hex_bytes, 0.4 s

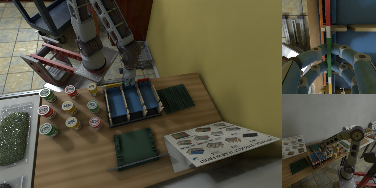R 4 666 427, 0 100 0, 28 0 -96, 0, tips 18 -7 146, 18 8 146, -18 8 146, -18 -7 146. Base. Camera 1561, 11 88 46, 99 -12 0

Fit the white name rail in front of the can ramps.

80880286F800800800FFF8006A88CD8009E895A8009CD93F80062894C800800800
